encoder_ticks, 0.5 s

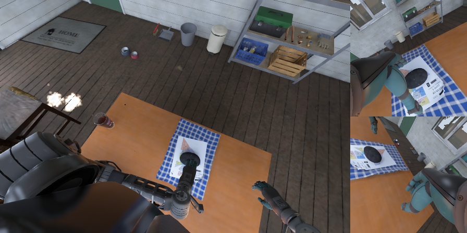R joints 37 89 -82 112 110 -19 -57, 353 -374 201, 0 -1 -100, 62 79 -1, 36, tips 15 21 124, 21 72 125, 4 72 126, -13 72 122. L joints -13 8 -69 112 -46 -91 86, 219 -62 177, 3 -10 -99, -94 -34 1, 96, tips 16 20 119, 21 -114 119, 4 -114 121, -13 -115 117. Torso joints 547. Base. Camera 204 34 925, 29 22 -93, 61 -79 0
2471,3064,1110,3325,3294,1835,1405,36,15,21,124,21,72,125,4,72,126,-13,72,122,1903,2135,1263,3317,1529,1009,3026,96,16,20,119,21,-114,119,4,-114,121,-13,-115,117,547,0,0,2048

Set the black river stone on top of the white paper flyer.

2471,3065,1110,3326,3293,1836,1406,36,15,21,125,21,72,125,4,72,126,-13,72,122,1891,2126,1245,3334,1509,984,3018,96,16,20,119,21,-115,119,4,-114,121,-13,-115,117,547,0,0,2048
